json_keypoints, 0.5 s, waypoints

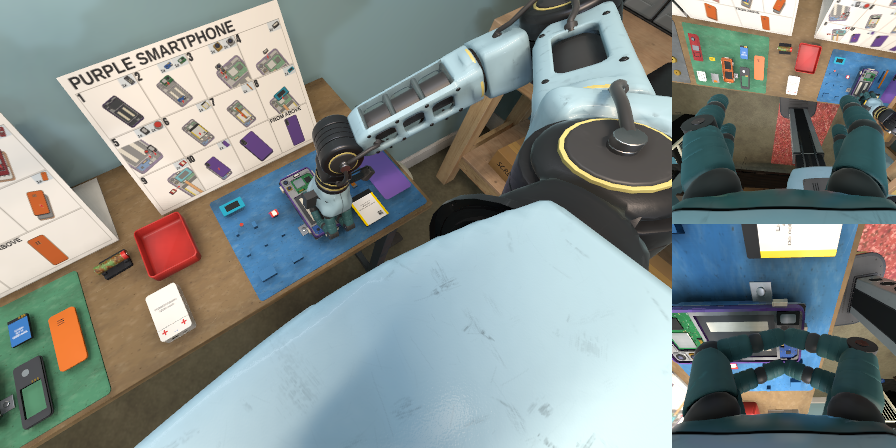R 340 -219 868, 2 12 -99, -99 15 0, 0, tips 19 -5 108, 19 6 108, -19 6 109, -19 -6 109. L 508 172 1317, 0 0 -100, 0 -100 0, 112, tips 19 66 131, 19 -66 131, -19 -66 131, -19 66 131. Base. Head -40 64. Camera 101 -44 1460, 33 -28 -90, -65 -76 0
{"right": {"points": [337.6, -234.3, 986.9, 349.8, -220.9, 867.9, 330.0, -218.0, 867.8], "thumb": [18.6, -5.4, 108.5], "index": [18.6, 6.4, 108.4], "middle": [-18.6, 5.9, 108.6], "ring": [-18.6, -5.9, 108.6]}, "left": {"points": [507.9, 171.7, 1437.2, 507.7, 106.0, 1317.1, 507.7, 237.7, 1317.3], "thumb": [18.6, 66.1, 131.0], "index": [18.6, -66.1, 131.0], "middle": [-18.6, -66.1, 131.0], "ring": [-18.6, 66.1, 131.0]}, "base": [0.0, 0.0, 0.000], "head": [-0.705, 1.116]}

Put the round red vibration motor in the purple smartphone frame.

{"right": {"points": [457.3, -96.0, 969.9, 474.3, -88.6, 850.7, 451.5, -79.3, 850.6], "thumb": [18.6, -10.0, 109.0], "index": [18.6, 10.9, 109.2], "middle": [-18.6, 10.9, 109.2], "ring": [-18.6, -10.9, 109.2]}, "left": {"points": [508.9, 172.3, 1436.7, 508.5, 106.6, 1316.7, 508.5, 238.3, 1316.8]}, "base": [0.0, 0.1, 0.000], "head": [-0.704, 1.115]}
